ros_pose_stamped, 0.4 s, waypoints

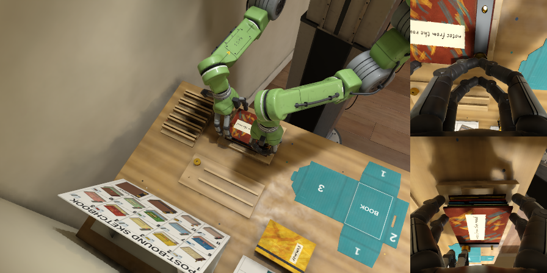R 362 -104 50, -5 24 -97, -98 -22 0, 107, tips 18 -61 147, 18 61 146, -18 62 146, -18 -63 147. L 387 45 78, 0 0 -100, -28 96 0, 0, tips 18 6 146, 18 -7 146, -18 -5 147, -18 5 147. Base. Camera 779 252 1014, -28 -36 -89, -66 75 -9
right_pose: {position: {x: 0.3616, y: -0.1043, z: 0.0504}, orientation: {x: -0.775, y: 0.621, z: 0.094, w: 0.077}}
right_gripper: {position: 0.1068}
right_thumb: {thumb_x: 0.0184, thumb_y: -0.0615, thumb_z: 0.1467}
right_index: {index_x: 0.0184, index_y: 0.0613, index_z: 0.1465}
right_middle: {middle_x: -0.0184, middle_y: 0.0624, middle_z: 0.1464}
right_ring: {ring_x: -0.0184, ring_y: -0.0626, ring_z: 0.1466}
left_pose: {position: {x: 0.3868, y: 0.0453, z: 0.0782}, orientation: {x: 0.140, y: -0.990, z: 0.002, w: 0.003}}
left_gripper: {position: 0.0000}
left_thumb: {thumb_x: 0.0183, thumb_y: 0.0055, thumb_z: 0.1462}
left_index: {index_x: 0.0184, index_y: -0.0068, index_z: 0.1462}
left_middle: {middle_x: -0.0184, middle_y: -0.0053, middle_z: 0.1470}
left_ring: {ring_x: -0.0184, ring_y: 0.0049, ring_z: 0.1471}
base: {forward: 0.0000, left: 0.0000, turn_left: 0.000}

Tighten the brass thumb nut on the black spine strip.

right_pose: {position: {x: 0.3628, y: -0.1043, z: 0.0500}, orientation: {x: -0.775, y: 0.621, z: 0.095, w: 0.076}}
right_gripper: {position: 0.1071}
right_thumb: {thumb_x: 0.0184, thumb_y: -0.0612, thumb_z: 0.1462}
right_index: {index_x: 0.0184, index_y: 0.0612, index_z: 0.1460}
right_middle: {middle_x: -0.0184, middle_y: 0.0610, middle_z: 0.1465}
right_ring: {ring_x: -0.0184, ring_y: -0.0613, ring_z: 0.1469}
left_pose: {position: {x: 0.3850, y: 0.0474, z: 0.0716}, orientation: {x: 0.161, y: -0.987, z: 0.000, w: 0.001}}
left_gripper: {position: 0.0312}
left_thumb: {thumb_x: 0.0181, thumb_y: 0.0249, thumb_z: 0.1463}
left_index: {index_x: 0.0184, index_y: -0.0258, index_z: 0.1465}
left_middle: {middle_x: -0.0184, middle_y: -0.0253, middle_z: 0.1465}
left_ring: {ring_x: -0.0184, ring_y: 0.0249, ring_z: 0.1466}
